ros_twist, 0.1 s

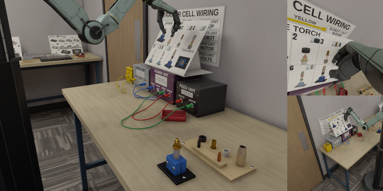R 563 481 387, 7 15 -99, 99 12 9, 25, tips 19 34 149, 27 78 150, 5 78 150, -16 80 146. Base. Camera 717 -723 430, -22 92 -32, 97 23 -1

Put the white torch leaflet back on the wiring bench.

twist: {linear: {x: 0.064, y: 0.127, z: 0.134}, angular: {x: -0.16, y: 0.06, z: 0.64}}
gripper: {position: 0.026}
thumb: {thumb_x: 0.000, thumb_y: 0.000, thumb_z: 0.000}
index: {index_x: 0.000, index_y: 0.000, index_z: 0.000}
middle: {middle_x: 0.000, middle_y: 0.000, middle_z: 0.000}
ring: {ring_x: 0.000, ring_y: 0.000, ring_z: 0.000}
cmd_vel: {linear: {x: 0.000, y: 0.000}, angular: {z: 0.00}}
